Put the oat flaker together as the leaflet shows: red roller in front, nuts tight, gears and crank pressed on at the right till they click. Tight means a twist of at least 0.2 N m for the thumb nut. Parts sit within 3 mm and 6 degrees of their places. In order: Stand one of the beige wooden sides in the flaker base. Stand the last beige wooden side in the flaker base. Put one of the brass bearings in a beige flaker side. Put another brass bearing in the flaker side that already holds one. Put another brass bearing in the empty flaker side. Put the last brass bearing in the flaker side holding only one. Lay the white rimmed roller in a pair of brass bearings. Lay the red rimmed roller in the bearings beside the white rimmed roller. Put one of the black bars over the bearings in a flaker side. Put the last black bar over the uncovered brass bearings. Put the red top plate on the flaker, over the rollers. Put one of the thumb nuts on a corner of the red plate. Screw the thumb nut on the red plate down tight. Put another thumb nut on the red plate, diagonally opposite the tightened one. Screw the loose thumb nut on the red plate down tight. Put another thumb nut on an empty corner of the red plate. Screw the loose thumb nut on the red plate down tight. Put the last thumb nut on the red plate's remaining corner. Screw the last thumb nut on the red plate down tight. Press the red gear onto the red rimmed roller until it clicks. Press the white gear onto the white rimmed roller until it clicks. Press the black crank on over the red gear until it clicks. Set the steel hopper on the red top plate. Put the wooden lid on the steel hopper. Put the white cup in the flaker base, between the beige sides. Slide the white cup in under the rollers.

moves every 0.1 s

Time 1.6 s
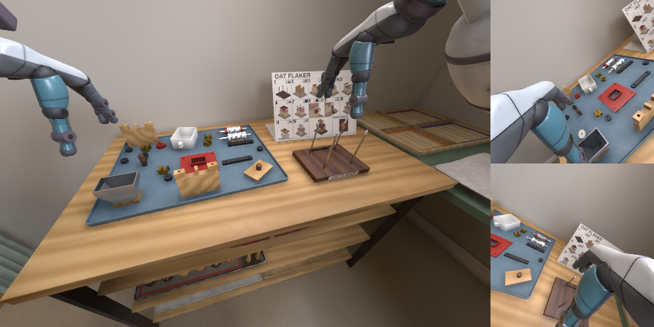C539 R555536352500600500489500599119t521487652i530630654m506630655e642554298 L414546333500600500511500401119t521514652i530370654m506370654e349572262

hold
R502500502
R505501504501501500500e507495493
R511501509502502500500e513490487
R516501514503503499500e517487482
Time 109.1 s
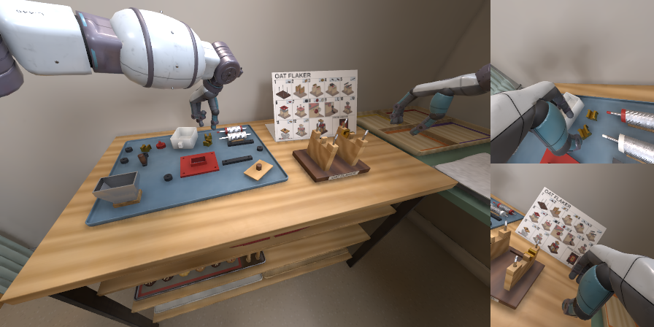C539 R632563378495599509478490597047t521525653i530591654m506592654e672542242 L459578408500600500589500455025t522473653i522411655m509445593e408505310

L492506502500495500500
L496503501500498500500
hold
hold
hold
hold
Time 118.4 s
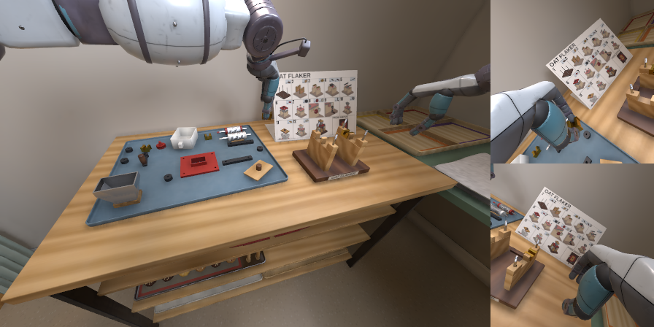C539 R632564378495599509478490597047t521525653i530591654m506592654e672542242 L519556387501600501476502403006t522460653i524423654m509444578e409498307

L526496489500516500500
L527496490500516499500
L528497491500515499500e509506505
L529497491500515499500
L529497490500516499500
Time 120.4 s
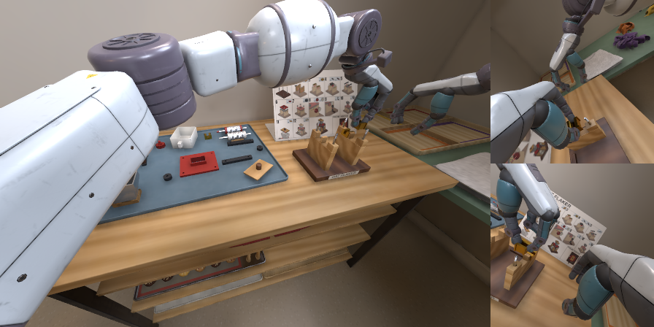C539 R632563377495599509479490597047t521525653i530591654m506592654e672542242 L593561377504600501405504468006t522459653i524423654m509444578e463520321

L507518500
L502516499
L500509499
hold
hold
hold
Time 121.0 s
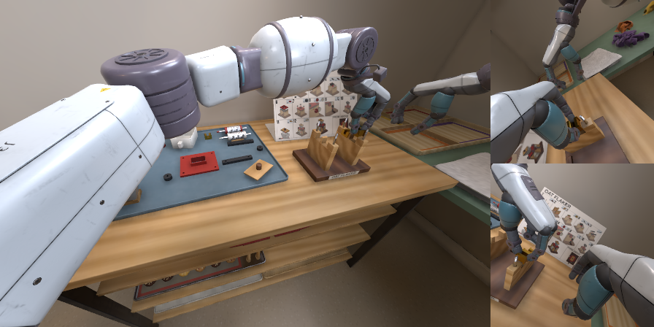C539 R632563377495599509479490597047t521525653i530591654m506592654e672542242 L594566377505600501405505469006t522459653i524423654m509444578e464525322

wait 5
L500500500
L500501501
hold
L499501500
hold
hold
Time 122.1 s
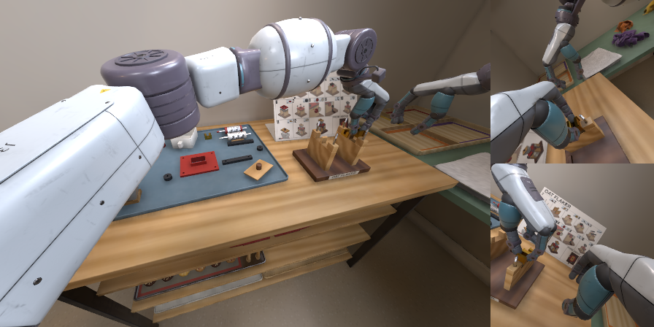C539 R632563377495599509478490597047t521525653i530591654m506592654e672542242 L594567377505600501405505469003t522458652i524425654m509444578e464525322

hold
Lt501487496i502512496
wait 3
L501501500
L501502501
L501502501
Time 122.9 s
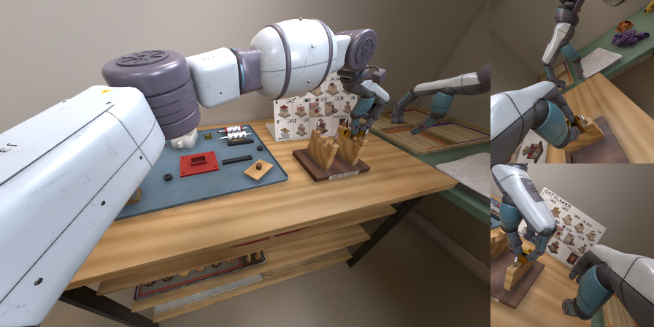C539 R632563377495599509479490597047t521525653i530591654m506592654e672542242 L594567377505600501405505469002t522457652i524426654m509444578e464525322

L500503501
hold
L500500501
hold
hold
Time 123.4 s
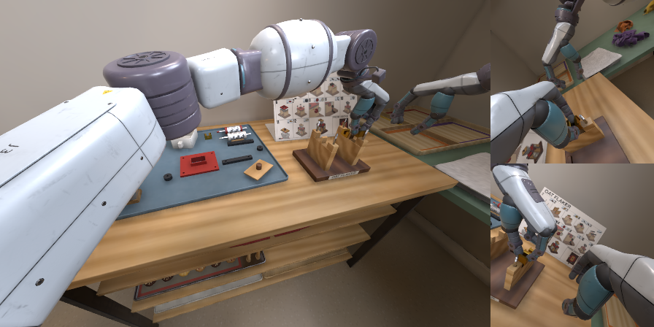C539 R632563377495599509478490597047t521525653i530591654m506592654e672542242 L594567377505600501405505469001t522456652i524426654m509444578e465525322

hold
hold
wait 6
L499500501500501499500
L498500500501501498500
L497500499503501496500
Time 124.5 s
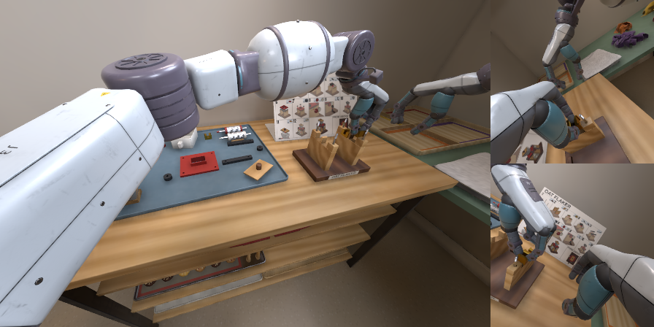C539 R632563377495599509478490597047t521525653i530591654m506592654e672542242 L594567377507600502405507470001t522456652i524426654m509444578e463526322

L496499499504501495500
L496499499503501496500
L498500499502501497500
hold
hold
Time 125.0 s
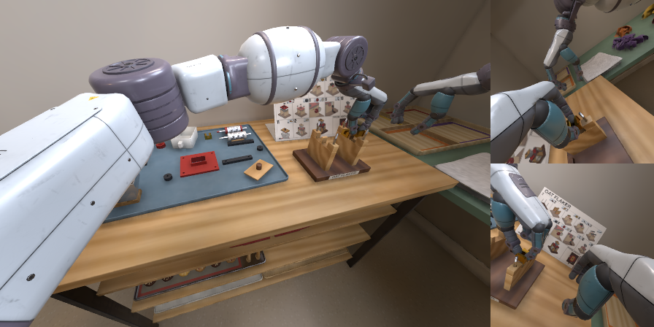C539 R632563377495599509478490597047t521525653i530591654m506592654e672542242 L593567377512599507405514471001t522456652i524426654m509444578e458528323

hold
hold
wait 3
L500500500499500500500
hold
L500500499499500500500
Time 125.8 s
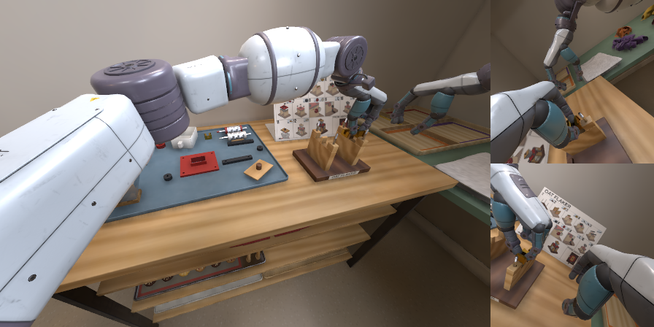C539 R632563377495599509479490597047t521525653i530591654m506592654e672542242 L593567377512599506405513471001t522456652i524426654m509444578e458528323

hold
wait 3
L500500500
L500502500
L500503499
hold
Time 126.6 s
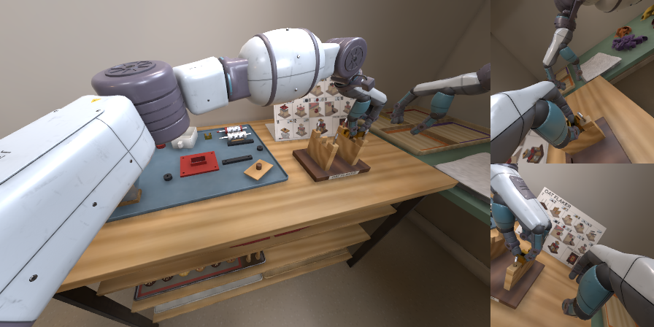C539 R632563377495599509478490597047t521525653i530591654m506592654e672542242 L593568376512599505405513471001t522456652i524425654m509444578e458529323

L500502500
L500503500
L500503499
L500502499
L500503499
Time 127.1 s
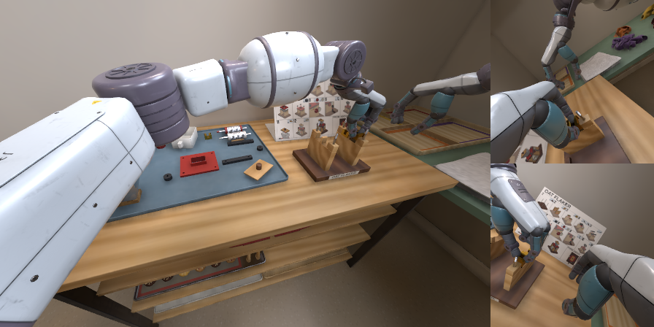C539 R632563377495599509478490597047t521525653i530591654m506592654e672542242 L593569376512599505405513471001t522456652i524425654m509444578e458529323

L500503500
L500503500
L500503500
L500504500
L500504500
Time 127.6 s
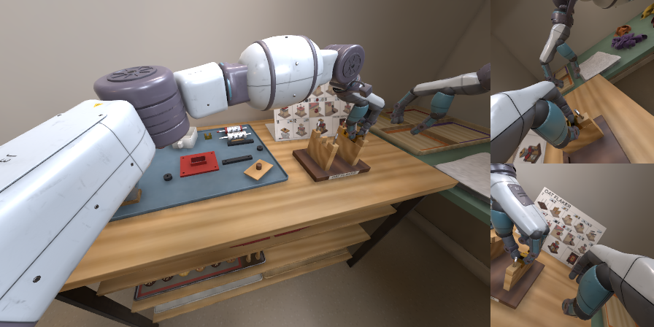C539 R632563377495599509478490597047t521525653i530591654m506592654e672542242 L593571376512599505405513471001t522456652i524425654m509444578e458531323

L499504500
L499504500
L500504500
L501505500
L500500500t500489497i502514496
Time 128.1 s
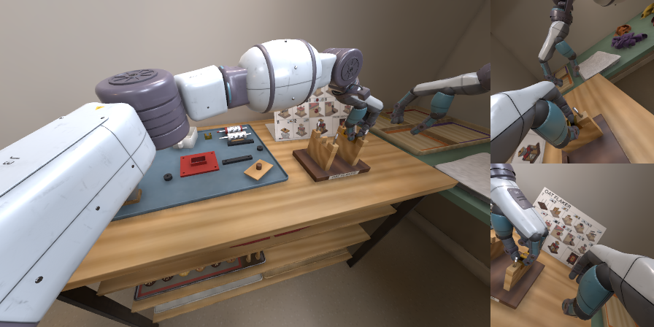C539 R632563377495599509478490597047t521525653i530591654m506592654e672542242 L593573376513599505405514471001t522456652i524425654m509444578e457532324

hold
hold
hold
hold
hold
Lt501490497i502512496
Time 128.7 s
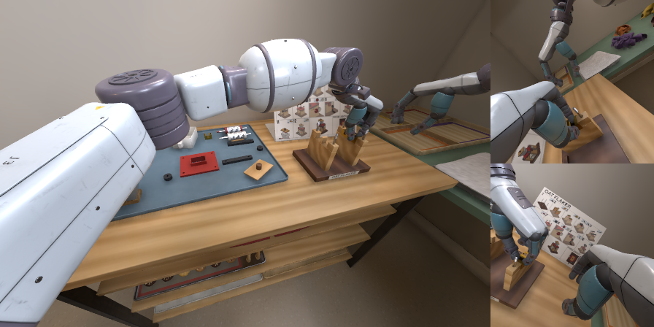C539 R632563377495599509479490597047t521525653i530591654m506592654e672542242 L593572376512599505405513471001t522456652i524426654m509444578e457532323

Lt500496499i501506498
Lt500501500i500499500
hold
Lt500501500i500499500
Lt500501500i500499500
Lt500502500i499498500
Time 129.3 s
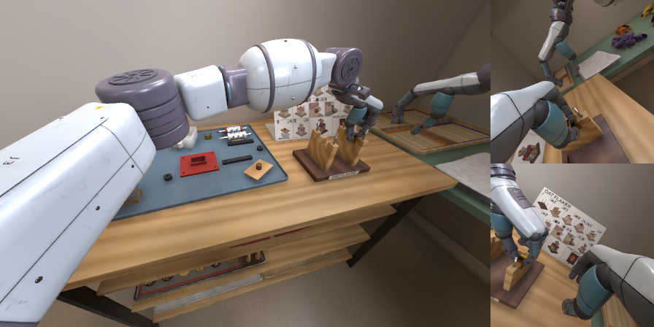C539 R632563377495599509478490597047t521525653i530591654m506592654e672542242 L593572376512599505405513471004t522458652i524424654m509444578e457532323

Lt500507500i499493500m500501502
Lt500511500i498488500m500504505
Lt500512501i498484500m500504507
Lt500509501i498483501m500500509
L502499500i498483501m500499508
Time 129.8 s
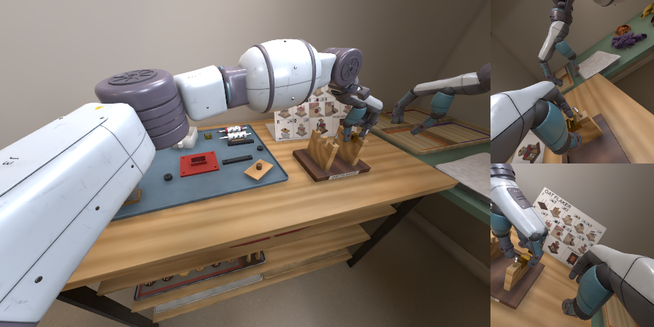C539 R632563377495599509478490597047t521525653i530591654m506592654e672542242 L593572376512599505405513471024t521471653i522407654m509447587e457532324

Li499496500m500498507
Li500504500
L499500500i501507500
hold
hold
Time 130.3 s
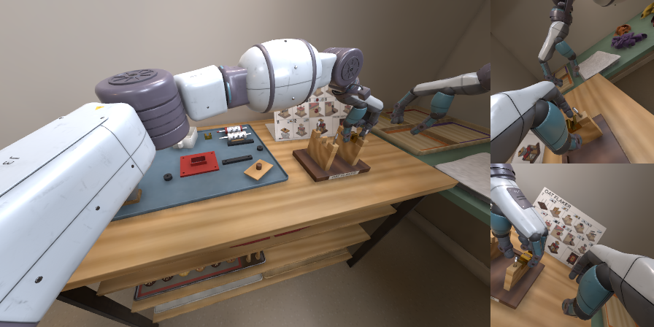C539 R632563377495599509478490597047t521525653i530591654m506592654e672542242 L593572376512599505405513471025t521473653i522410654m509446592e457532323

L500493500
L500485500
L500475500
L500469500e503482497
L500468501500499500500e503473496
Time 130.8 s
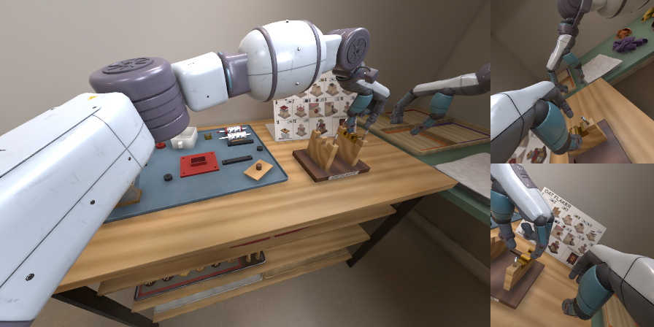C539 R632563378495599509478490597047t521525653i530591654m506592654e672542242 L593562376513599505405513471024t521473653i522411654m509445592e458528323

L498472501499497501500e501468495
L490482501498494502500
L480486501498491503500e484475495
L465493502498489504500
L454494502498489504500
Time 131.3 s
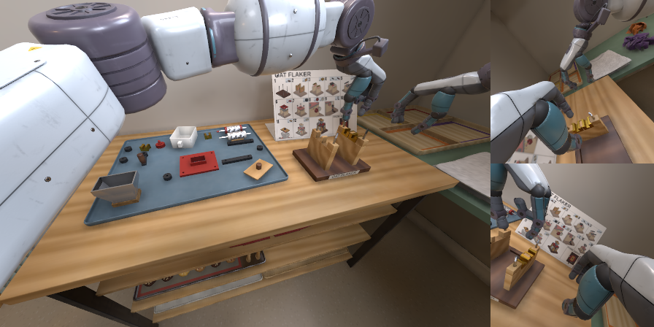C539 R632562377494599509478490597047t521525653i530591654m506592654e672542242 L582553377507600504410508457024t521473653i522411654m509445592e452513320

L447496502497489503500
L445497502497489503500
L446498503497490504500
L450499505497490504500e465489492
L455500508498488503500
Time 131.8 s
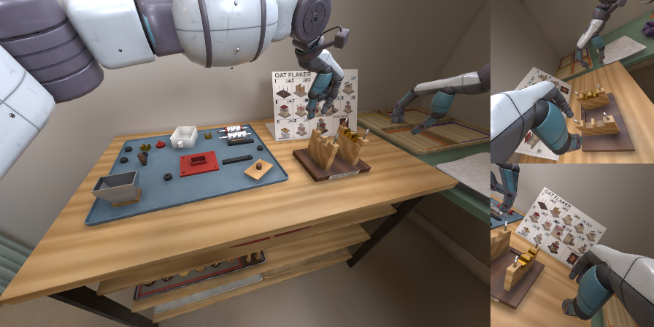C539 R632563377495599509478490597047t521525653i530591654m506592654e672542242 L554552378501600500420501440024t521473653i522411654m509445592e430508317

L459499509499486502500
L462501510500485501500
L463502512500485501500e476489490
L461502512500485501500
L460502512500485500500
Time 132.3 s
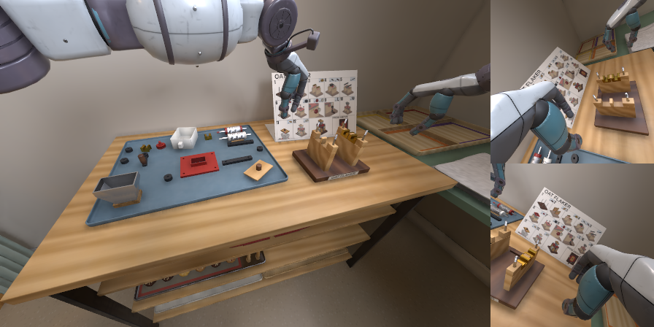C539 R632564378494599509478490597047t521525653i530591654m506592654e672542242 L533554384501600500439501421024t521473653i522411654m509445592e415504312

L460505513500485500500e478494490
L461505514500485501500
L462505515500485501500
L464505517500485500500e485497492
L463506519500485500500
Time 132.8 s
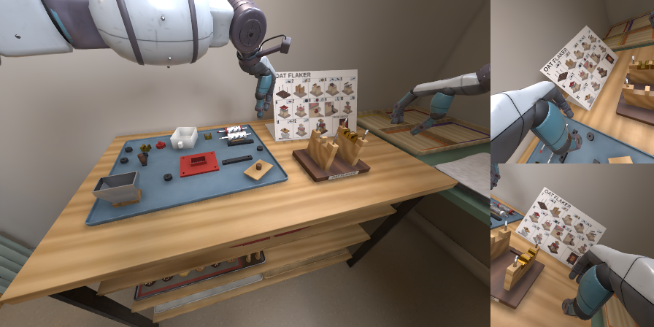C539 R632563377495599509478490597047t521525653i530591654m506592654e672542242 L513556392501600500463501407024t521473653i522411654m509445592e405501307

L463506520500485501500
L463505521500485501500e491498495
L465506520500485501500
L466507518500485501500
L467509517500485500500e494500497
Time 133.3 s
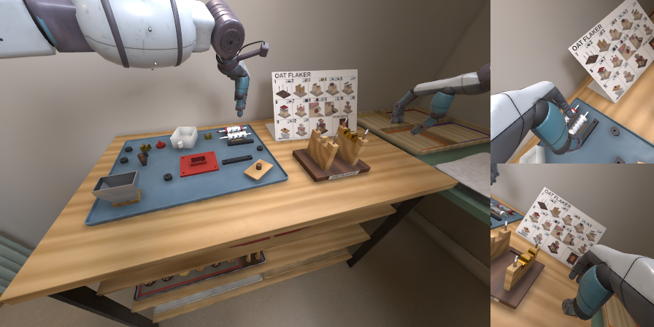C539 R632563377495599509479490597047t521525653i530591654m506592654e672542242 L494559402501600500490500400024t521473653i522411654m509445592e400501305

L466511518500485500500
L466510519501485501500
L466511519501486501500e496503499
L467512517500488501500
L467515517500490501500
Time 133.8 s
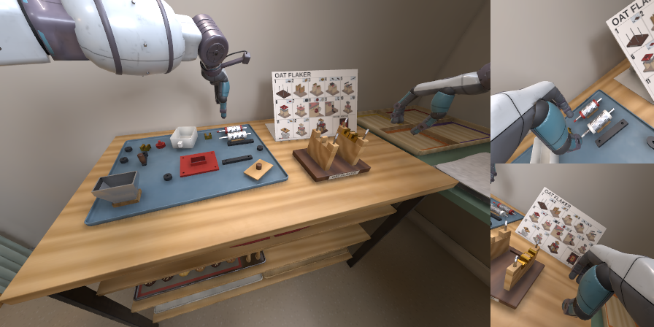C539 R632563377495599509479490597047t521525653i530591654m506592654e672542242 L476565411500600500515500401024t521473653i522411654m509445592e397503304

L467520517500491500500e494509501
L466524518501491500500
L467525517501492500500
L471524515500493501500
L477518515500494501500
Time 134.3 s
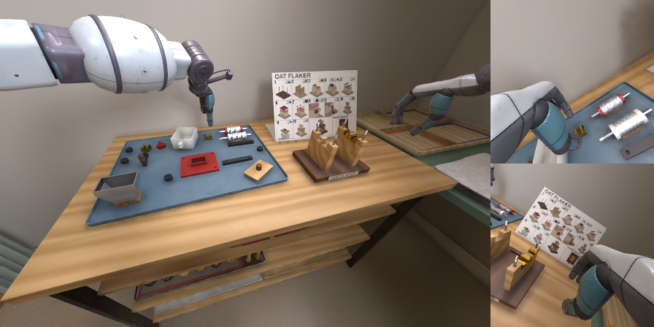C539 R632563378495599509478490597047t521525653i530591654m506592654e673542242 L459578420500600500529500404024t521473653i522411654m509445592e394511305

L484511511501496500500e501504502
L490508506501497500500
L494503502
hold
hold
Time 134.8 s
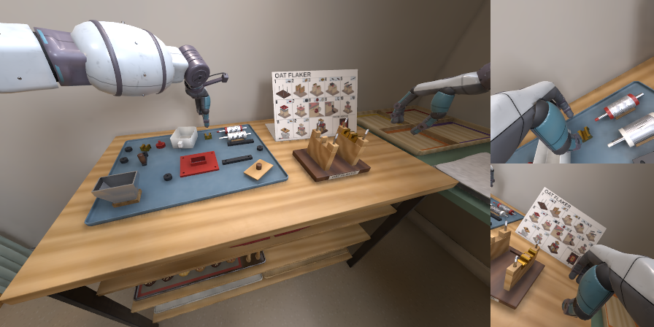C539 R632563377495599509478490597047t521525653i530591654m506592654e672542242 L455580423500600501533500406024t521473653i522411654m509445592e394511305

hold
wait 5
L501502501i500499500
L501504501t500496500i500503500m500500499
L499507500t500499500i500501500m500500501
L498509500t500498500i500504500
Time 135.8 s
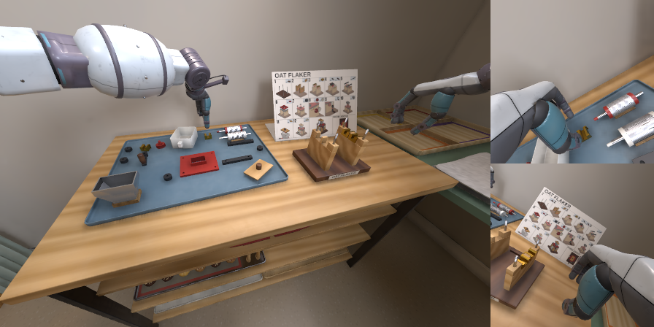C539 R632563377495599509478490597047t521525653i530591654m506592654e672542242 L455582423500600500533500406022t521471653i522412654m509446593e394512305

L498512500t500497500m499500500
L499515501500499500500t500499500i500500501m499500500
L500516501i500499500
L500516500t500495499i500505499m500500499
L499517499t499500500i500502500m501500500e500504501
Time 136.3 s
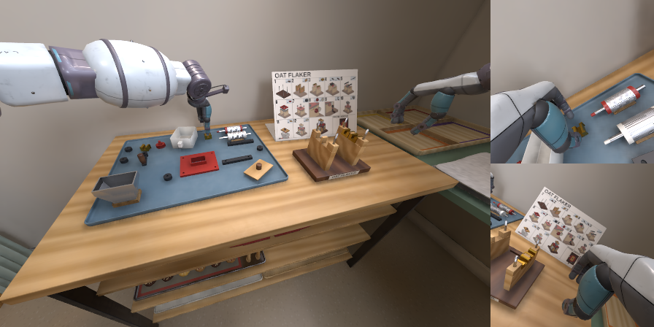C539 R632563377495599509479490597047t521525653i530591654m506592654e672542242 L455590423500600500534500406017t522467653i523415654m508446592e393516306

L499516499t500501500
L500513499m500500501
L500511500t500501500
L500508500
L500505500
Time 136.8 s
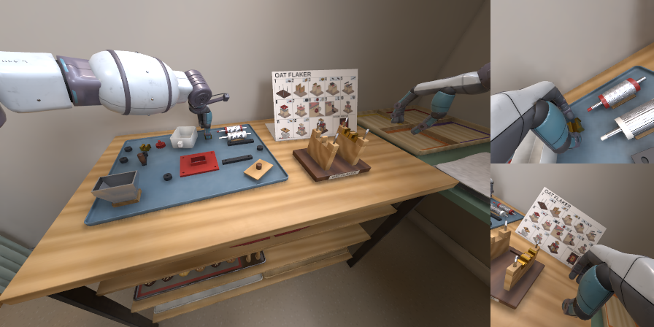C539 R632562377495599509479490597047t521525653i530591654m506592654e672542242 L455596422500600500534500406019t521469653i523414655m509446593e393518307

L500503500
hold
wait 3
Lt500497500i500505500
Lt500495500i501506500
Li501506500
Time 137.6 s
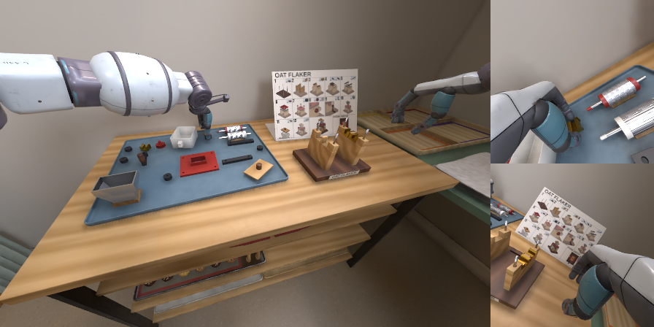C539 R632562377495599509478490597047t521525653i530591654m506592654e672542242 L455596423500600500534500406015t521467653i523418655m508446593e393519307

Lt500496500i501506500
Lt500496500i501506500
Lt500496500i501506500
Lt500500499i500502499
Lt500496499i500506498m500500499
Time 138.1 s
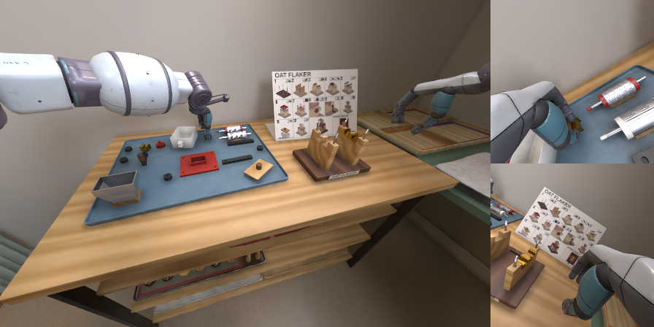C539 R632562377495599509478490597047t521525653i530591654m506592654e672542242 L455596423500600500534500406009t522464653i524424656m508446593e393519307

Lt501491498i501510497m500501496
Lt501488497i502511497
Lm500500496
Lt501488497i502511497m500500496
Lt501492498i501508498m500500496
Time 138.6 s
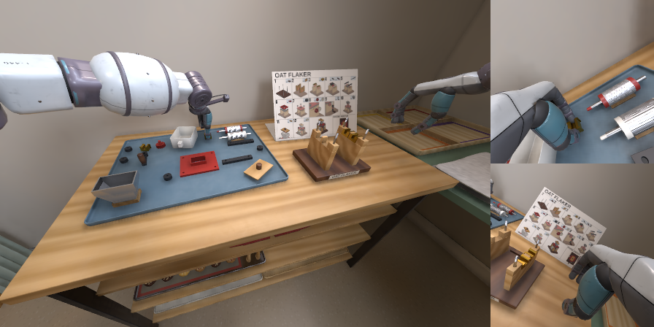C539 R632562377495599509478490597047t521525653i530591654m506592654e672542242 L455596422500600500534500406006t521462653i524425655m509446588e393519307

Lt500495499i500505499m500500496
Lm500500496
Lt501495499
Lm500499498
hold
